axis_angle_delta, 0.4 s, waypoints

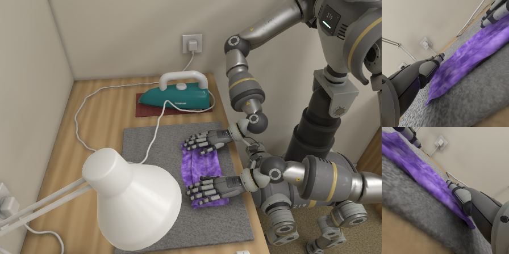R 505 140 885, 38 0 -93, 93 0 38, 25, tips 47 87 63, 22 121 81, 4 129 85, -14 121 82, -33 102 74. L 516 316 896, 38 0 -93, -93 0 -38, 25, tips 47 -87 62, 23 -120 81, 4 -129 85, -15 -122 82, -34 -103 71. Camera 642 781 1633, -9 -72 -69, -99 12 1

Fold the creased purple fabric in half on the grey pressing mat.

right position: 1.0 0.0 -0.1; rotation: 1.00 0.02 0.02 0.1; thumb: 0.0 0.1 0.0; index: 0.0 0.0 0.0; middle: 0.0 0.0 0.0; ring: 0.0 0.0 0.0; little: -0.1 0.2 -0.3
left position: 0.6 -0.1 -0.3; rotation: 0.19 0.98 0.00 0.4; gripper: 2.4; thumb: 0.0 -0.1 0.0; index: 0.0 0.0 0.0; middle: 0.0 0.0 0.0; ring: 0.0 0.0 0.0; little: 0.0 0.0 0.0
